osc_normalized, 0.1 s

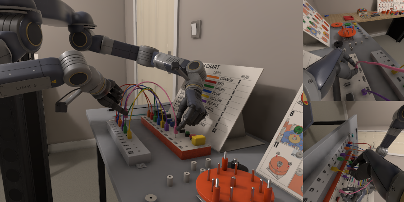R 354 -121 119, 65 36 -67, -49 87 0, 0, tips 15 36 124, 16 56 125, 7 45 63, -10 43 56, -22 42 51. L 531 -98 70, -50 -28 -82, -49 87 0, 0, tips 15 -36 124, 16 -57 125, 7 -45 62, -10 -43 56, -22 -42 51. Base. Camera 554 -814 316, -15 96 -22, 99 15 0

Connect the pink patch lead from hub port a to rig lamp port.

[0.000, 0.000, 0.000, 0.000, 0.000, 0.000, 1.00, 0.000, 0.000, 0.000, 0.000, 0.000, 0.000, 0.000, 0.000, 0.000, 0.000, 0.000, 0.000, 0.000, 0.000, 0.000, 0.000, -0.004, -0.016, 0.000, 0.000, 0.000, 1.00, 0.000, 0.000, 0.000, 0.000, 0.000, 0.000, 0.000, 0.000, 0.000, 0.000, 0.000, 0.000, 0.000, 0.000, 0.000, 0.000, 0.000, 0.000]
